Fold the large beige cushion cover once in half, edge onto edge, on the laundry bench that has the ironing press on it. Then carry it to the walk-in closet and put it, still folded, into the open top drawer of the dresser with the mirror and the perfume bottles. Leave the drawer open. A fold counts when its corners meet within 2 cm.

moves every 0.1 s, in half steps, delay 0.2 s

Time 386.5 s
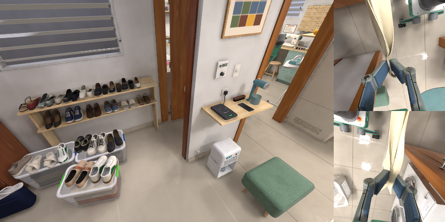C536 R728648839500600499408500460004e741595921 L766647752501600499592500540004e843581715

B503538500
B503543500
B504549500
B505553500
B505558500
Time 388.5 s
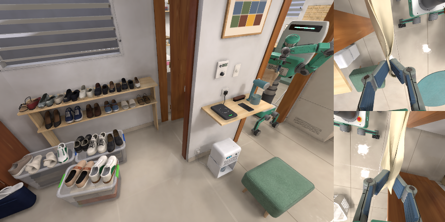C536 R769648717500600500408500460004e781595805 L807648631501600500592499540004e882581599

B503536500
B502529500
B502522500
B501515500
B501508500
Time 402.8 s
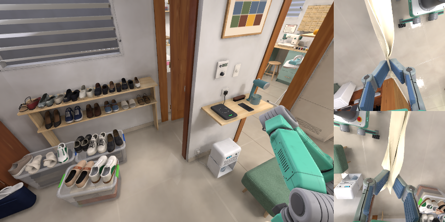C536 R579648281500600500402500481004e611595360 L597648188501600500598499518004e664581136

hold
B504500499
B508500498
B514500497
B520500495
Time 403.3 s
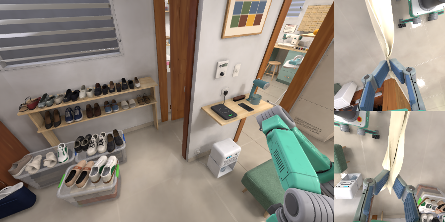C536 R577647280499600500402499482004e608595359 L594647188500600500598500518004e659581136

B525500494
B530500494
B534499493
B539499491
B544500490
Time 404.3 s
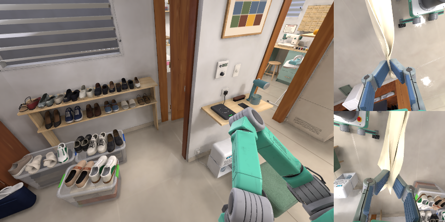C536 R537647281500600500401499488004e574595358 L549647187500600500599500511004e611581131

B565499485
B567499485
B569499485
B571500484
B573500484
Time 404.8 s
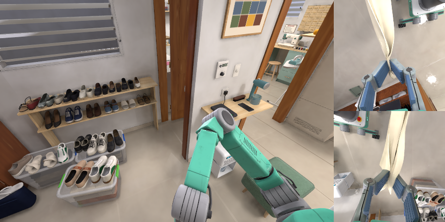C536 R504648284500600500400500494004e545595359 L510648190501600500600499506004e569581130

B573499484
B574499483
B574499483
B574499483
B573499484
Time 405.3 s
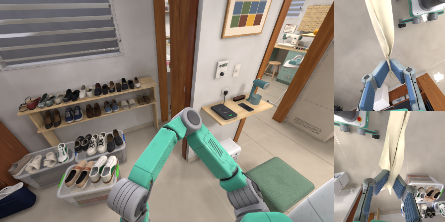C536 R470647288500600500400500500004e518595360 L470648194501600500600499500004e531581131

B572499484
B571499484
B569500484
B567500485
B565499486
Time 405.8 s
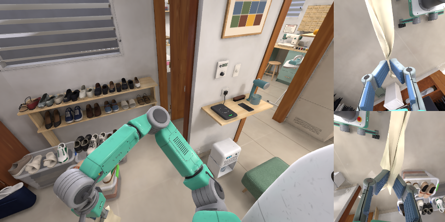C536 R430648297500600500400500506004e480595366 L424648202501600499600499493004e475581136

B562499486
B559500486
B555500487
B552499489
B548499490
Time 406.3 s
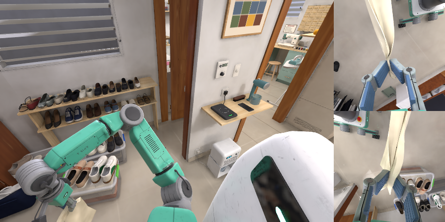C536 R399648305500600500401500512004e453595371 L389648211501600499599499488004e437581142

B544500490
B539500491
B534500492
B529500493
B525500495
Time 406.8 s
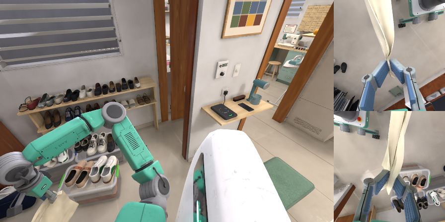C536 R380648311500600500401500515004e438595375 L366648217501600499599499485004e414581146

B520500496
B514500497
B509500498
hold
B503500499
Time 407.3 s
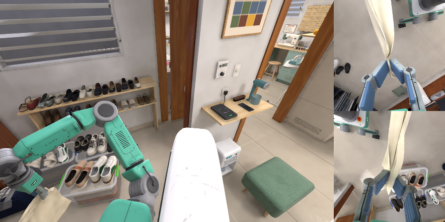C536 R370648314500600500401500517004e427595377 L354648221501600499599499483004e399581150

B507501499
B512501499
B518501499
B524501499
B529501499
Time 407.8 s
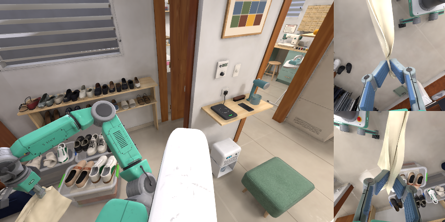C536 R365647315499600500401499517004e422595378 L349648222500600499598500483004e393581150

B533501498
B538501497
B543501497
B548502497
B552502497
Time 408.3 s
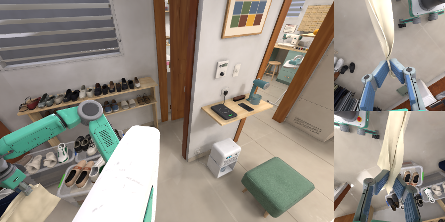C536 R347647318499600500402499518004e404595381 L330647226500600499598500482004e373581154

B556502497
B559502497
B562503496
B565503496
B568502496
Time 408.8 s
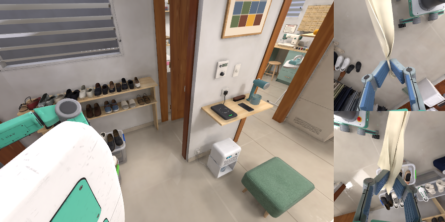C536 R317648324500600500402500519004e375595386 L299648231500600499598500481004e341581159

B570502496
B571502496
B573503496
B573503495
B574503495
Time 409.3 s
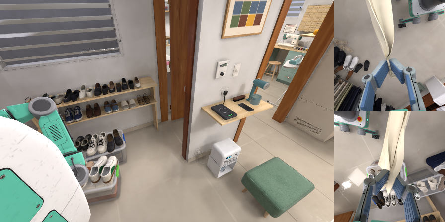C536 R280648332500600500402500521004e339595393 L260648239500600499598500479004e302581166

B574503496
B573503496
B572502496
B571502496
B570502495
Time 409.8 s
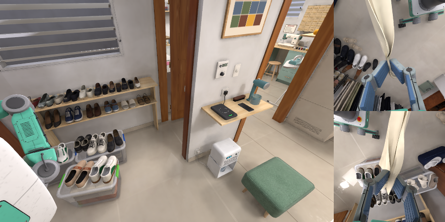C536 R241648340500600500403500522004e302595400 L220648248500600499597499478004e260581174

B568502495
B566503496
B562503497
B559502497
B556502497
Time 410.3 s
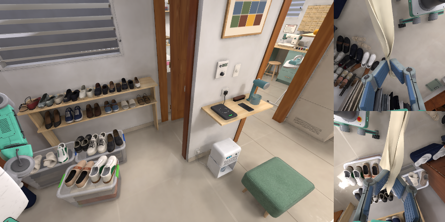C536 R206648349500600500403500524004e268595407 L184648257501600499597499476004e223581182

B552502497
B548502497
B544501497
B539501497
B534501498
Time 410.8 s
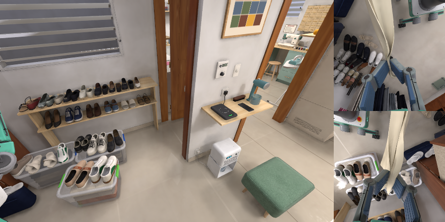C536 R180648355500600500403500525004e242595413 L156648264500600499597499475004e195581189

B529502498
B524501499
B519501499
B513500499
B507500499
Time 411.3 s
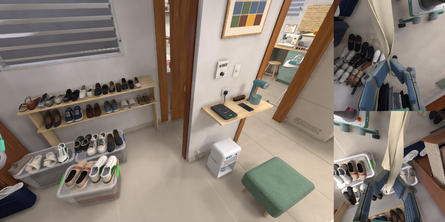C536 R165648359500600500403500526004e228595417 L141648267501600499597499474004e179581192

hold
hold
hold
hold
hold
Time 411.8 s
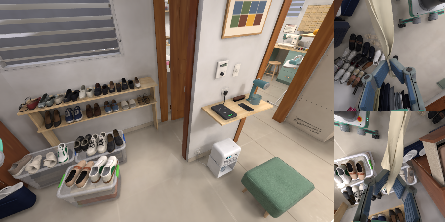C536 R164647359499600500403500526004e226595417 L140647268500600499597500474004e177581193

hold
hold
hold
hold
hold
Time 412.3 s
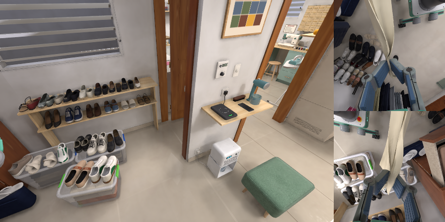C536 R164648359500600500403500526004e226595417 L140648268500600499597500474004e177581193

hold
hold
hold
hold
hold
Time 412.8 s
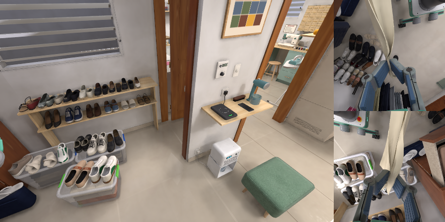C536 R164648359500600500403500526004e226595417 L140648268500600499597500474004e177581193

hold
hold
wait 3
B503500498
B511501494
B521503488
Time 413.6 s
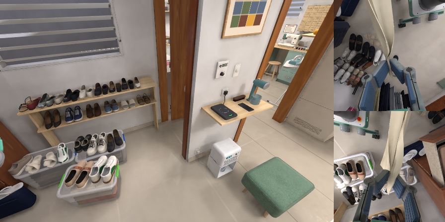C536 R164647360499600500403500526004e226595417 L140647268500600499597500474004e177581193

B530504482
B539505477
B548506472
B555506468
B561506465
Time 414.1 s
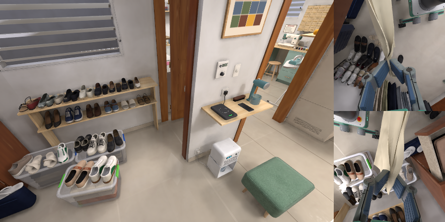C536 R153647367499600500405499532004e220595420 L124647278500600499595500468004e159582199

B565506462
B566507461
B567507461
B566507461
B563506462
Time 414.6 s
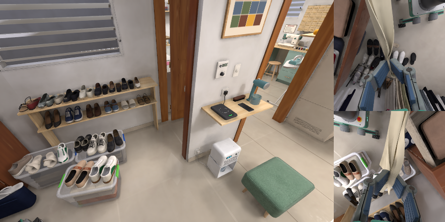C536 R129648389500600500411500546004e203595432 L086648305500600499589499454004e106581224

B559506465
B553506469
B546505473
B537504478
B528503484
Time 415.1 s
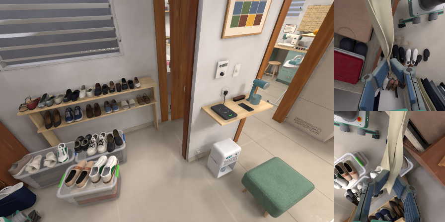C536 R113648410500600500418500557004e192595443 L059648332500600499582499443004e069581248

B518502490
B508501495
hold
hold
hold
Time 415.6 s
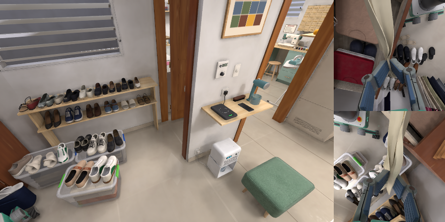C536 R109648416500600500420500560004e189595446 L053648340500600499580499440004e059581256

hold
hold
hold
R503496497 L503496497
hold
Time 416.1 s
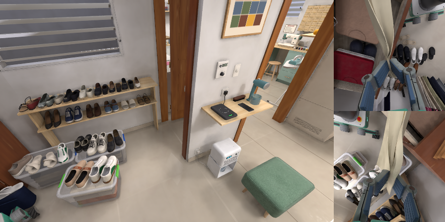C536 R109648416500600500420500560004e188595446 L053648340500600499580499440004e060581256

hold
hold
hold
hold
hold
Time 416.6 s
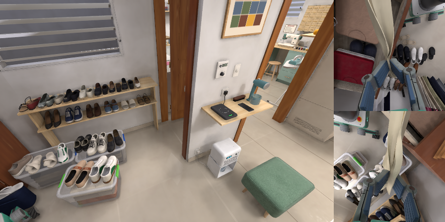C536 R109647416500600500420500560004e188595446 L053647340500600499580500440004e060581256

hold
hold
hold
hold
hold
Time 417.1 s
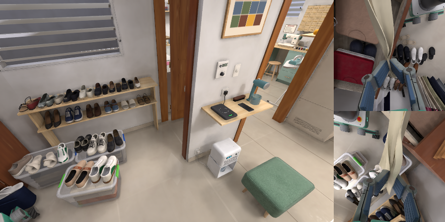C536 R109647416500600500420500560004e188595446 L053647340500600499580500440004e060581256

hold
hold
hold
hold
hold
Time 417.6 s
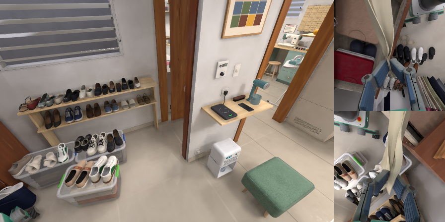C536 R109647416500600500420500560004e188595446 L053648340500600499580500440004e060581256

hold
hold
hold
hold
hold
hold
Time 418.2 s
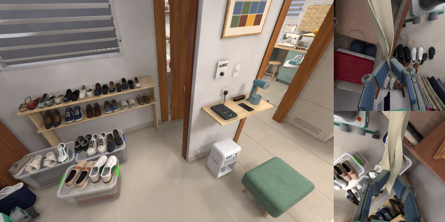C536 R109647416500600500420500560004e188595446 L053647340500600499580500440004e060581256

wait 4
R495498488501502502500 L490498495501502502500
R488502476501506502500 L477498491501506502500
R476504457504512502500 L456500483504512502500
R466506442505516503500 L436502478505516503500
R460508432504518505500 L425502472505518503500e469532474
R458510427504518505500 L423502472504518505500e468534475
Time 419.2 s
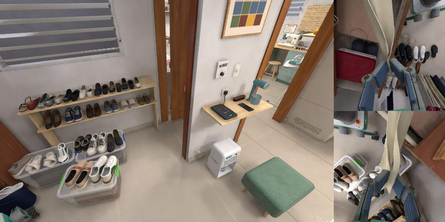C536 R105649410499600502424497565004e182591441 L046648338499600501576502435004e057584252

R458510427504518505500 L422504475505518506500
R460508429504518505500 L425502475505520506500
R462508432504520505500 L427502476505520506500
R461510433505520506500 L427500476505518506500
R461510433505518506500 L427502476507518505500e477534486
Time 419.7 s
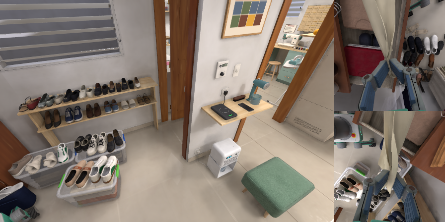C536 R094652390496600507436492577004e167586427 L024649331496600507563508423004e050592245

R461510433504518505500 L427502476507518505500e474536488
R462514435504518505500 L425506478505518506500e478532493
R462520435505518506500 L428510478505518506500e479530494
R465530441507516508500 L434520478507516505500e481532493
R464538446508514506500 L438526480508514506500e481534490
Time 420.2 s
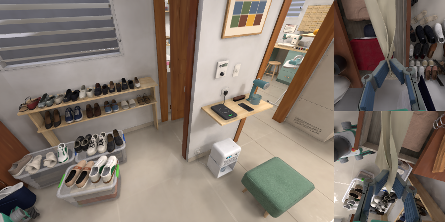C536 R082656371494599513451486586004e153584409 L003652324494599513549514414004e044601241

R470552460508510506500 L452540484509510508500e481538484
R476564473508506506500 L465554488509506508500
R483572486508502506500 L479562491510504505500
R486574493508500506500 L485564495510502505500
R486574502510500505500 L486564502510500505500
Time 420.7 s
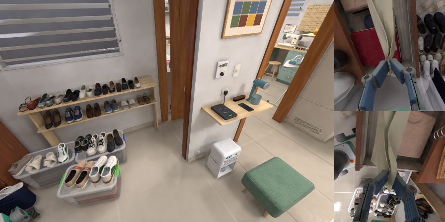C536 R073671360491597522461477589004e141588395 L000664319491597521539523411004e040610236

R484574509508500503500 L485564510510500505500e483536499
R481570524507500505500 L481562524508500503500e479536515
R480564538507500505500e465546512 L479560540508500503500e478532532
R481556548505500503500e470548523 L479554552507500505500e477526547
R480550554505500503500e476544521 L480548557505500503500e478526554
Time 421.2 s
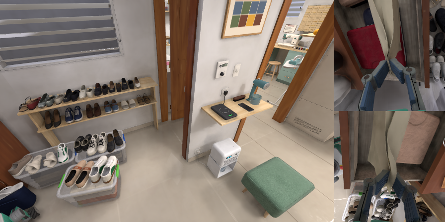C536 R067691362488595529462468587004e132597392 L000682322488595529538531413004e036618238

R482548553505498503500e476550531 L482546558505500503500e479528558
R482548553505498503500e476554534 L480548557505498503500e480532560
R480550554 L479548558e483538563
R481552551503500503500 L480548557503500503500e485538566
R482552550 L482550555e487544567
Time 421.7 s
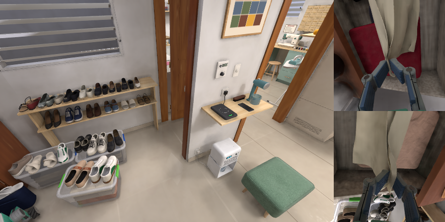C536 R061706377486593533462464585004e127609400 L000697337486593533538536415004e031625254

R481552548501500502500 L480550554e491548569
R481552548 L481552551
R484552543 L484552548501500502500
R491546532 L489546536
R496540520 L494538521
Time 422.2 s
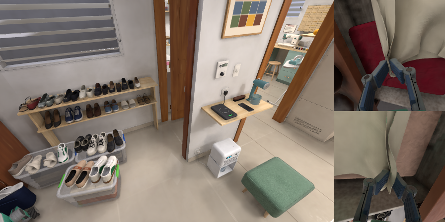C536 R055722390486593534463463585004e123621405 L000713352486593533537536415004e029637272

R498528510 L498526510
R500516503 L502516506
R503506503
R504500502 L504498499
hold
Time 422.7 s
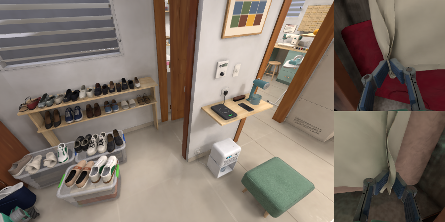C536 R053731394485593534463463585004e121627405 L000722356485593534537537415004e029642277

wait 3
R503496503 L504494502
hold
R504496502 L504494502
hold
R503496500
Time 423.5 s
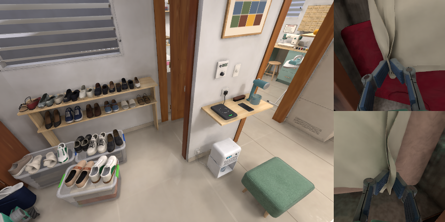C536 R053731395485593534463463585004e121627406 L000722357485593534537537415004e029642277

hold
R503496500500500500516 L504496502500500500515
hold
R503498503
hold
hold
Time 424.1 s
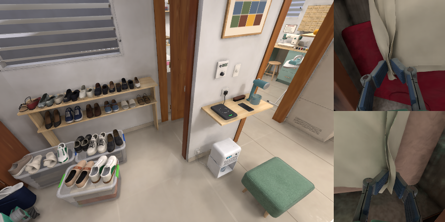C536 R053731395485593534463463585020e121627406 L000721357485593534537537415020e029642277

hold
R500498503 L501496504
R498500510 L499498511
R499504517 L496498517
R501504523 L490498519
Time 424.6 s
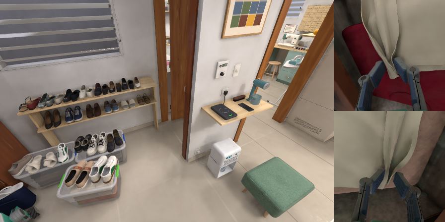C536 R053731396485593534463463585020e121627406 L000722358485593534537537415020e029643279

R502500524 L487494519
R504496523 L489494518
R506488519 L492486512
R507476508 L497474505
R509458495 L503456495
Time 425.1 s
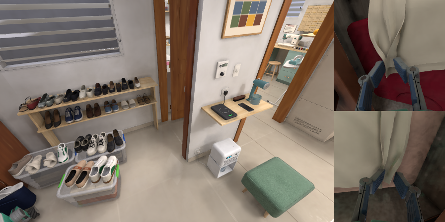C536 R053732401485593534463463585020e122628409 L000722362486593534537537415020e030647285

R513440484 L508442485
R513428475500500500520 L513430475501500502520e493462464
R515420468 L516422470e493460456
R517420467 L517422467
R517424467 L518428466
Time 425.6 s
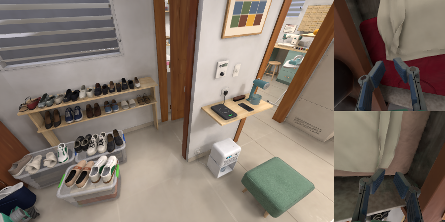C536 R055716397485593534463463585020e126616409 L000706358485593535537538415020e030636278

R515438474 L515440471
R511454482 L511456480
R506472492 L508474491
L505488496
hold
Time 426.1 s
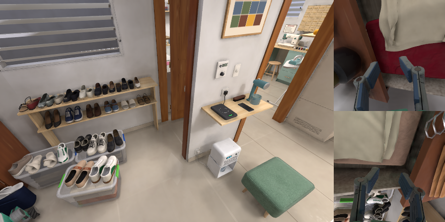C536 R058701391485593534463463585040e131607408 L000693352485593535537538415040e030627269

R503498500 L504496502
hold
hold
R503504500497500500500e493508495 L505502503
R503514500496500498500 L509512508
R501530502490500495500 L516526518
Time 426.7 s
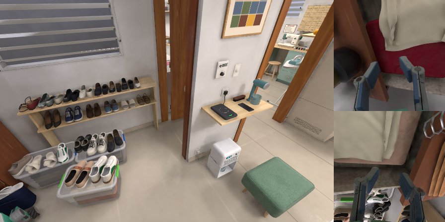C536 R058701391485593534463463585040e131607408 L000693352485593535537538415040e031627269

R498544504485500495500 L522538526
R497554505482500494500 L526548533
R500558503481500493500 L527552535e496534532
R500550503483500493500 L525544529e496532530
R500538503488500495500 L520536523500500500500e499526527
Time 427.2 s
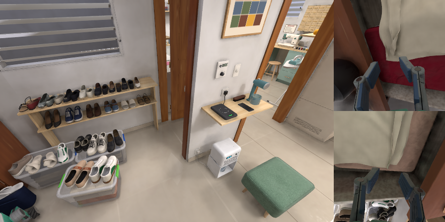C536 R057715391491597521461478589040e128618413 L000705359485593534537537415040e030631274

R502526499490500498500 L516522515e500520521
R502514499493500498500 L511512509e499518514
R502504499
hold
R503498500 L504496499
